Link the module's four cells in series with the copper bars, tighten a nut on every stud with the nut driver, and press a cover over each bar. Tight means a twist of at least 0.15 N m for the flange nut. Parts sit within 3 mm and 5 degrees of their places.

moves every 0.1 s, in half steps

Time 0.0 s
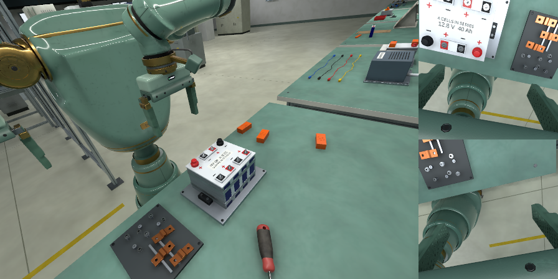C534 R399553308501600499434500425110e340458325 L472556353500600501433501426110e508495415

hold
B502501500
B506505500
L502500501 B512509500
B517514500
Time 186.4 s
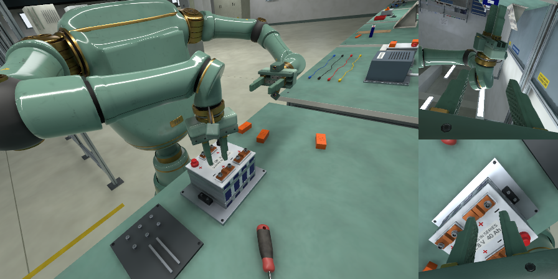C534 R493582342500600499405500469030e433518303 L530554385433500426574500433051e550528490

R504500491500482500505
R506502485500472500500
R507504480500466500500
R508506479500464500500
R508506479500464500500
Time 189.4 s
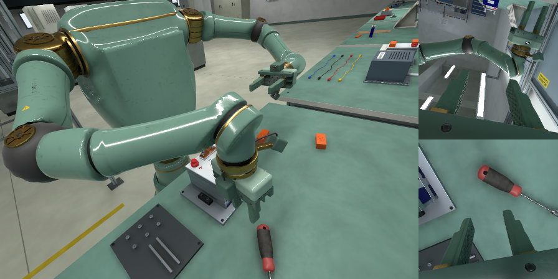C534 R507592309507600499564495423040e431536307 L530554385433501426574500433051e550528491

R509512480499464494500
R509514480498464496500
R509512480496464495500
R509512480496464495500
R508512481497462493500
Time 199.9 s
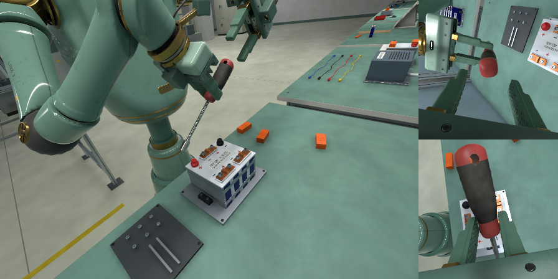C534 R497540350539581543575500434027e417538328 L512522368445557439537582544055e553487472

L485514487514484515497
L484518484519482518500
L483520483519480521497
L481518482518480520500
L481520479511486512500
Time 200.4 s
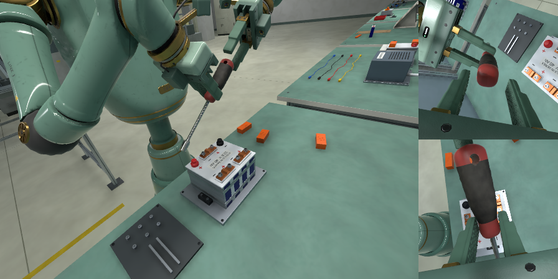C534 R497540350539581543575500434027e417538328 L508527364445557439515579560049e553488467

L480522476
L477524474
L474524474500500500500
L474524474500500500503
L475522477
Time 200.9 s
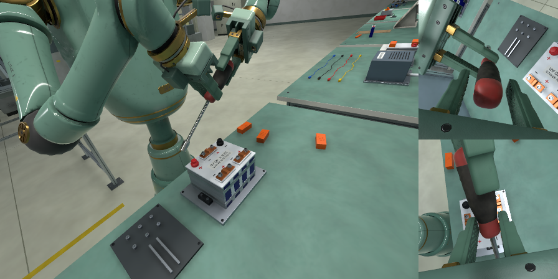C534 R497540350539581543575500434027e417538328 L502533357446557438512578562052e553491459

L481516482500500500497
L488510489
L496506495
hold
hold
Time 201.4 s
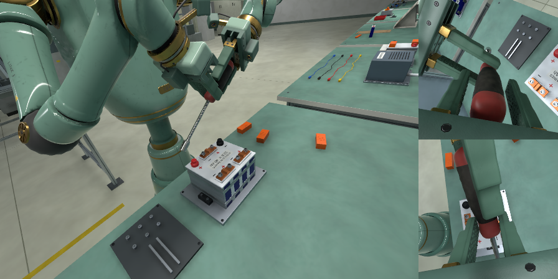C534 R497540350539581543575500434027e417538328 L499536354445557439512578562049e552492455

hold
L499498502500500500503
hold
L499500502500500500497
hold
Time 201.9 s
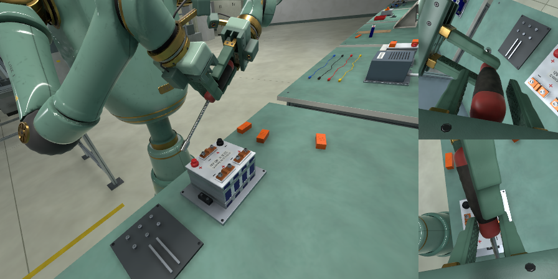C534 R497540350539581543575500434027e417538328 L499536354445557439512578562051e552492455

hold
L500498500500500500497
hold
L500498500500500500497
hold
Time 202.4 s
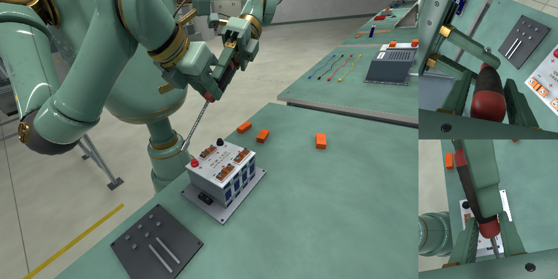C534 R497540350539581543575500434027e417538328 L500536354445557439512578562043e552492455

L497500500500500500497
hold
L499500502500500500497
hold
L500498500500500500497
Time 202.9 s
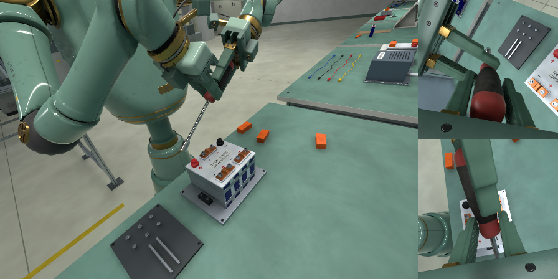C534 R497540350539581543575500434027e417538328 L499536354445557439512578562034e552493455

hold
L500498500500500500497
L499500502
L499500502500500500497
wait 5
L499500502501500498490
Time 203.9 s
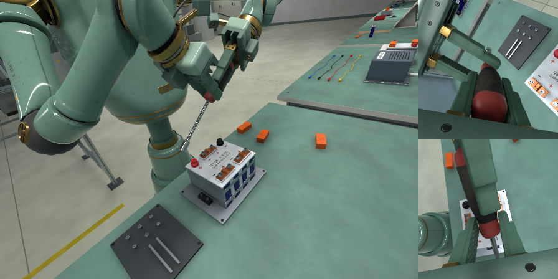C534 R497540350539581543575500434027e417538328 L499536354445557439511578562030e552493455

L499500502501500498490
L499500502500500500490
hold
hold
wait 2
R500498500500502500523
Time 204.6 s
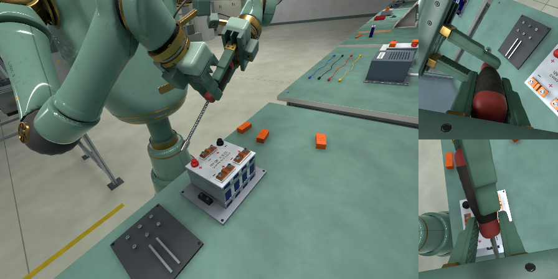C534 R497540351539581543575500434027e417538328 L499536354446557438511578562030e552492455

hold
hold
hold
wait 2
R497494498
R490486493
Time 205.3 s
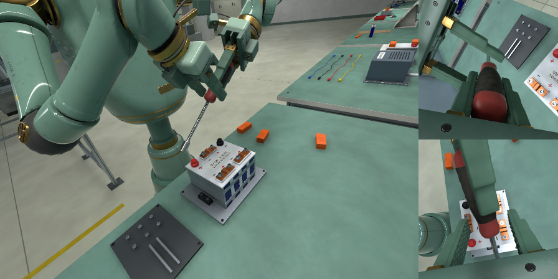C534 R497540350539581543574500433050e417538327 L499536354446557439512577562030e552492455

R485474487 L498498499
R483466483
R479466478500500500505e488480475
R473474476
R466486476 L498500499502500497500
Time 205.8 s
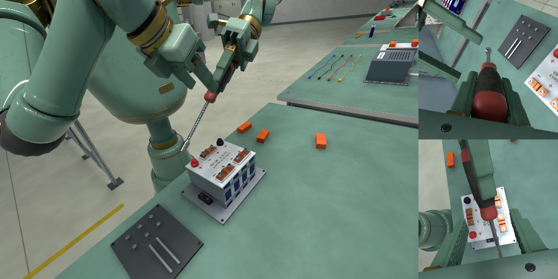C534 R492533345539581543574499433055e413533321 L499536354446557439512577562030e552492454

R460496474 L495502497507500493500e500476483
R456506472500498500507 L493504493512500489500
R454510472 L492506490516500484500
R455512473500500500505 L494508488521500481500
R458514473e454510502 L494508488522500479500
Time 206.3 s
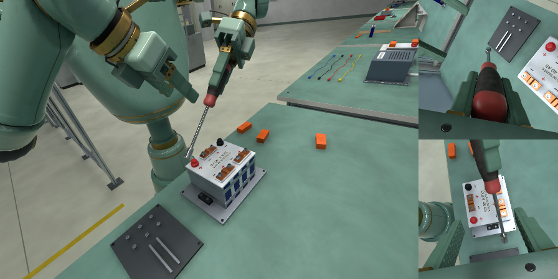C534 R481534338539581543575499433067e401532318 L498537351453570447520567571030e551484446

R461520475500500500504 L494508488522500479500
R465526480 L492508487521500481500
R474532489499500502503 L493506485521500481500
R481542496 L492506487521500481500
R487548501498500503503e485530531 L494506488521500481500
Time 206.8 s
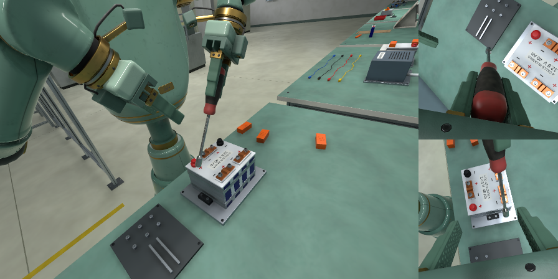C534 R473541333539581543575499433074e392536321 L496540348467587463530547583030e545473431

R489552505 L494506488521500481500
R493552507496500502504 L495506489521500478500
R491554509496500502500 L494504488521500478500
R491552509496500502503e493532541 L492504490521500481500
R490550508 L494504491521500481500
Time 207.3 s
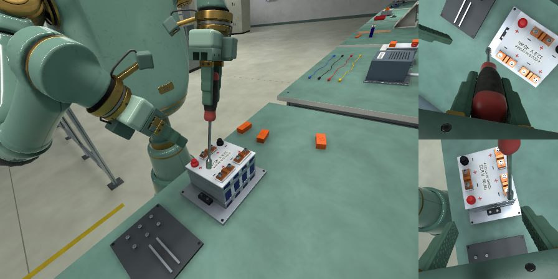C534 R471555335537583541575499433084e389544331 L495542344484597481537524590030e534466416

R491550509498502503503 L497506490522500479500
R494552508 L495508489522500479500
R493554507496500502503e498526545 L495510489517500483500
R491552509 L496516492511500488500
R490552510496500502504 L498518496506500495500
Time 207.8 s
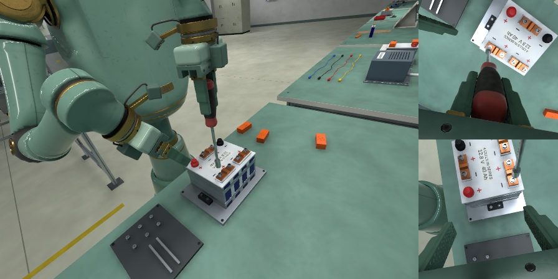C534 R469569337536584539575499433090e388551342 L494545342499600498539502592030e521464405

R491550509e498518545 L498518499
R494544505498502503500 L500512500
R496532502
R497518500
R499508502 L499500502
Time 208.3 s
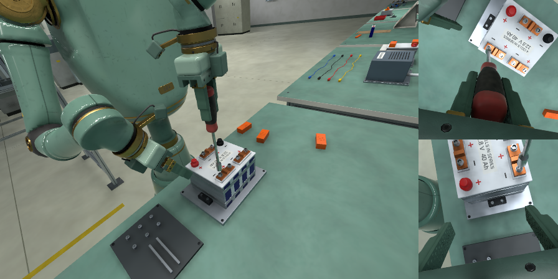C534 R467579338535586538574500433094e387554350 L494547341500600499539501592030e520466404

hold
hold
R500498500
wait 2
R500498500 L502496501
hold
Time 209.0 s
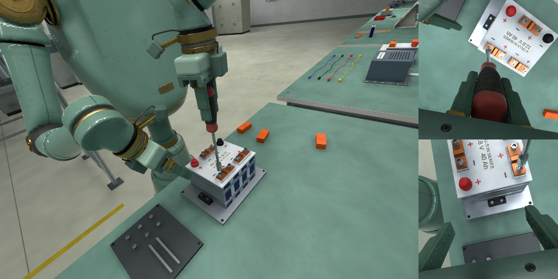C534 R468579338535586538574499433094e387554350 L494547341500600499539501592030e520466404

R500498500
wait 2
L499502502
L499504502
L496508502
L497508500
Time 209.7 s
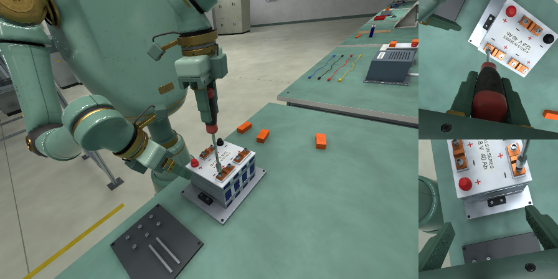C534 R468579338535586538574499433094e387554350 L493549342500600499539501592030e520467404

L497506500
L497504500
hold
hold
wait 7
L499496502
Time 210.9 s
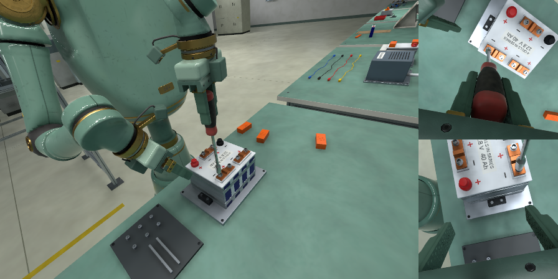C534 R468579338535586538574499433094e387554350 L493550342500600499539501592030e520468403

hold
L500496500
hold
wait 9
L499500502
hold
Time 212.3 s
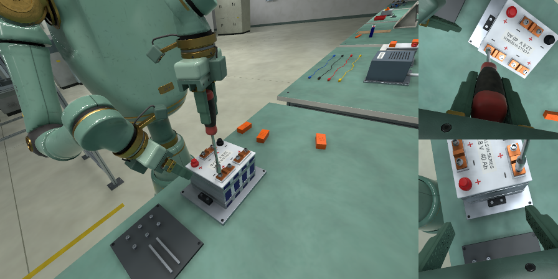C534 R468579338535586538574499433094e387554350 L493549342500600499539501592030e519467403

L499502502
L500502500
L500502500
L500502500
L499502502
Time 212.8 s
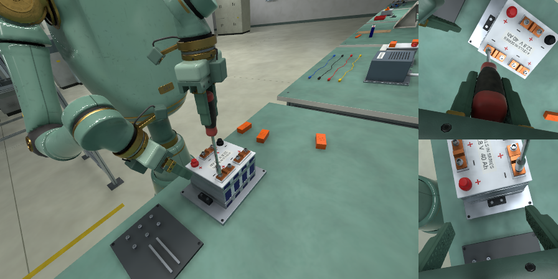C534 R468579338535586538574499433094e387554350 L493550341500600499539501592030e519468403

L499502502
L499502502
L500502500
L500502500
L499502502
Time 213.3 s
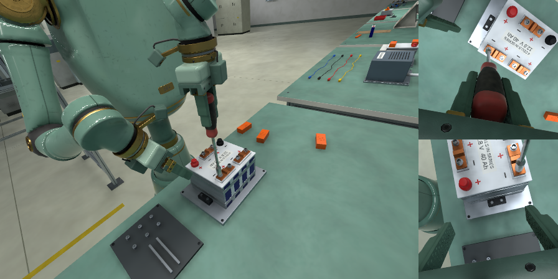C534 R468579338535586538574499433094e387554350 L493551341500600499539501592030e519468403

L499502502
L499502502
L499502502500500500500
L500498500
hold
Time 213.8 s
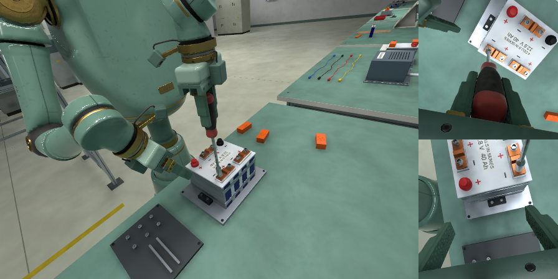C534 R468579338535586538574499433094e387554350 L493551342500600499539501592030e519468403

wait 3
L499500502
L499502502
hold
L500504500
hold
hold
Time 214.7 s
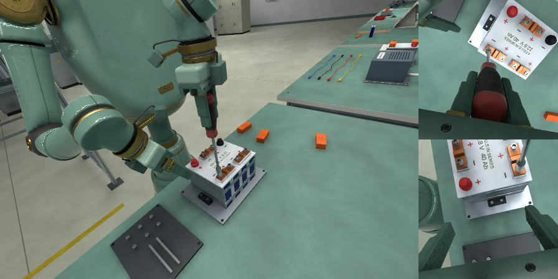C534 R468579338535586538574499433094e387554350 L493551341500600499539501592030e519469403

L502502501
hold
hold
hold
L499502502
hold
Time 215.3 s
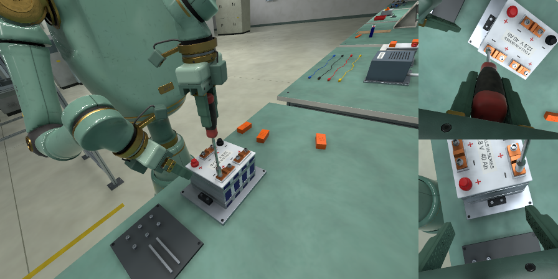C534 R468579338535586538574499433094e387554350 L493551342500600499539501592030e520469403

L499504502
hold
L499502502
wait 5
L500504500
hold
L500502500
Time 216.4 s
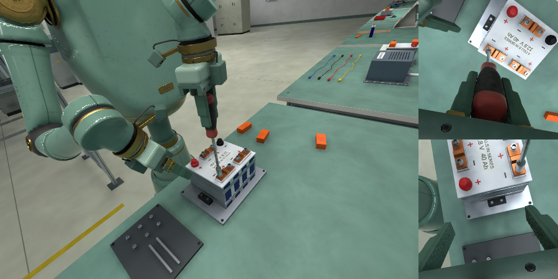C534 R468579338535586538574499433094e387554350 L493551341500600499539501592030e519469403

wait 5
L499504502
hold
L500502503
hold
hold
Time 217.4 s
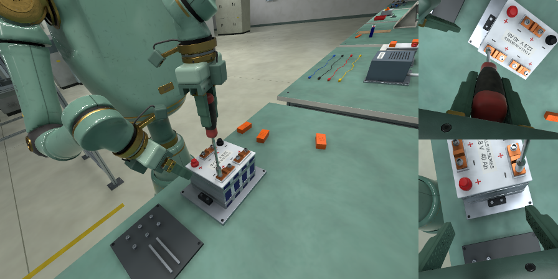C534 R468579338535586538574499433094e387554350 L493551342500600499539501592030e520468403

hold
hold
L500504500
hold
L500502500
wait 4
L500498500
L502496501499500502500
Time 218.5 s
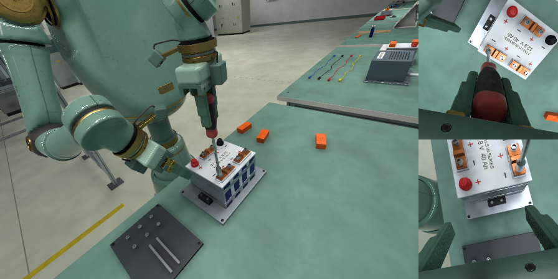C534 R468579338535586538574499433094e387554350 L493551341500600499539501592030e519469403

L501494506496500502500
L504494508495500504500
L504494505
hold
hold
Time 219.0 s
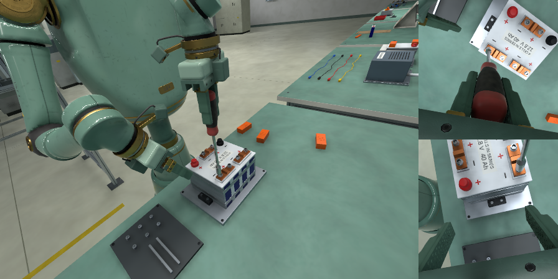C534 R468579338535586538574499433094e387554350 L494550342498600497539504592030e522468405

hold
hold
hold
hold
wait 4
L500498503
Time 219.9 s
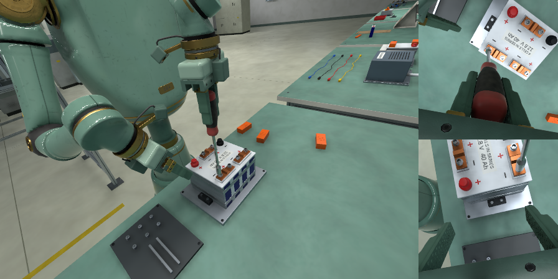C534 R468579338535586538574499433094e387554350 L494550342498600497539504592030e522468405

hold
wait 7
L500500500
L500502500
L499504502
L499504502
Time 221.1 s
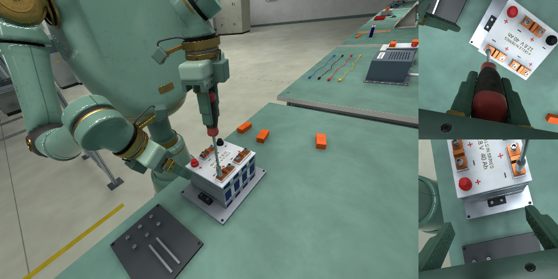C534 R468579338535586538574499433094e387554350 L494551342498600497539504592030e522468405

L499504502
L502504501
L502504501
hold
L500498500
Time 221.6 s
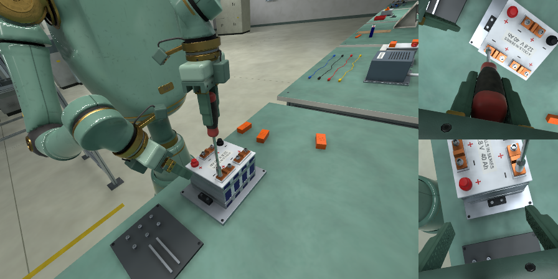C534 R468579338535586538574499433094e387554350 L494551342498600497539504592030e522468405

hold
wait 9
L500502500
hold
L499504502
L499504502500504500500
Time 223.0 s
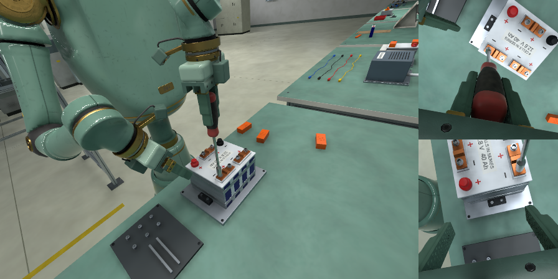C534 R468579338535586538574499433094e387554350 L494551342498600497539504592030e522468405

L499504502500510500500
L499502502500514500500
L499502502500518500500
L499502502500518500500
L500504500502518501500
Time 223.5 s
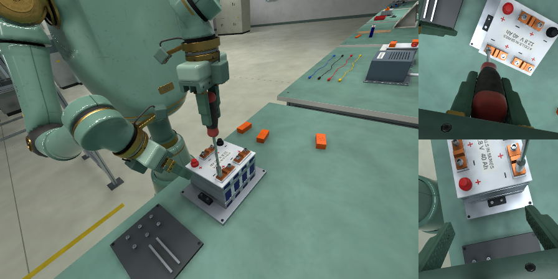C534 R468579338535586538574499433094e387554350 L494551342498600497551504586030e522468405

L500502500502516501500
L499502502500516500500
L499504502500518500500
L499502502500518500500
L498502503500516500500
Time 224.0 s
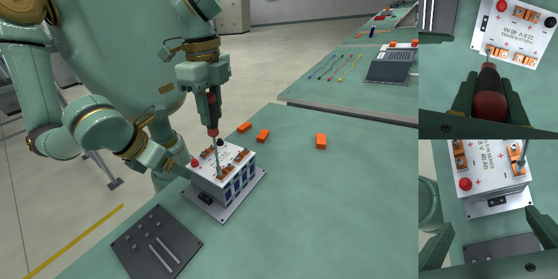C534 R468579338535586538574499433094e387554350 L494551342498600497564503577030e522469405

L498502503500518500500
L500502500502518501500
L500504500502516501500
L500502500502516501500
L498502503500518500500
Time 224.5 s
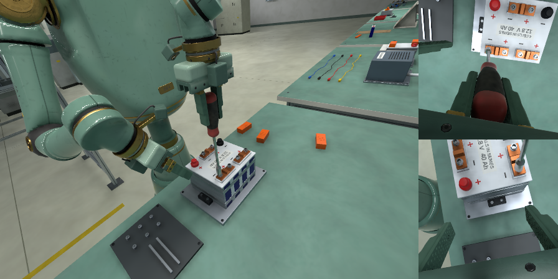C534 R468579338535586538574499433094e387554350 L494551342497600498575503567030e522469405

L498502503500518500500
L498504503500518500500
L500502500502516501500
L500502500502516501500
L500502500502518501500
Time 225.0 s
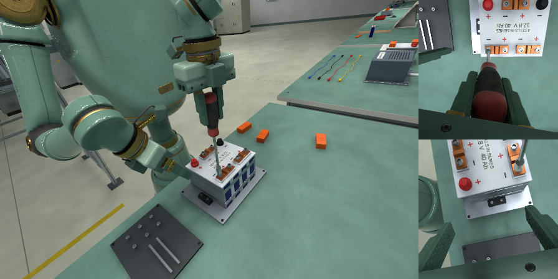C534 R468579338535586538574499433094e387554350 L494551342497600499584503554030e521469404

L498504503500518500500
L499502504499518502500
L499502504499518502500
L499502502502516501500
L500502500502516501500
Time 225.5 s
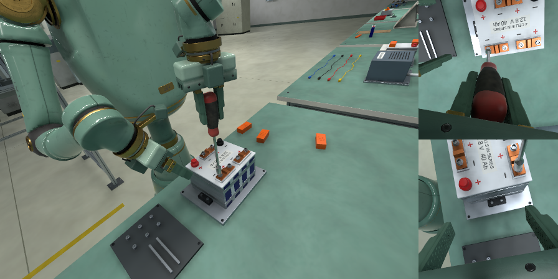C534 R468579338535586538574499433094e387554350 L494551343497600499591504541030e522469405

L500504500502516501500
L498502503500518500500
L498502503500518500500
L499502502502518501500
L499502502502516501500
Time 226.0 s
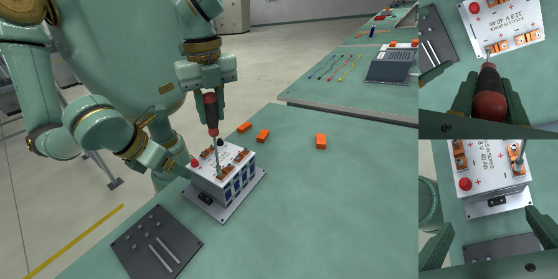C534 R468579338535586538574499433094e387554350 L494551343497600500596503526030e522469404

L498504503500516500500
L498502503500518500500
L499502502502518501500
L499502502502516501500
L499502502502516501500
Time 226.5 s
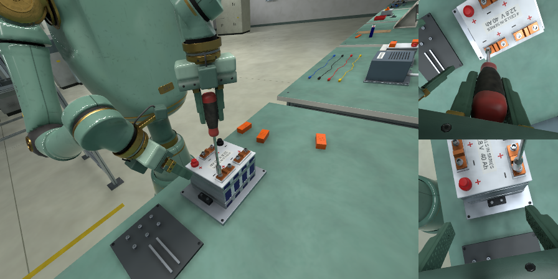C534 R468579338535586538574499433094e387554350 L494551343497600500599503512030e521469404

L500502500502518501500
L499502502502518501500
L498502503500516500500
L498502503500516500500
L500502500502518501500
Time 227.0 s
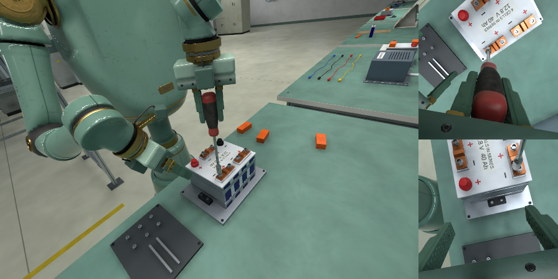C534 R468579338535586538574499433094e387554350 L494551343497600500600503496030e521469404

L500502500502518501500
L500502500502518501500
L498502503500516500500
L498502503500516500500
L498502503500518500500
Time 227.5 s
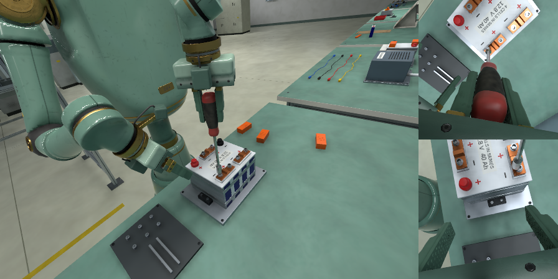C534 R468579338535586538574499433094e387554350 L494551343497600501598503481030e521469404

L499502502502518501500
L500502500502516501500
L500502500502516501500
L498502503500518500500
L496502502500518500500
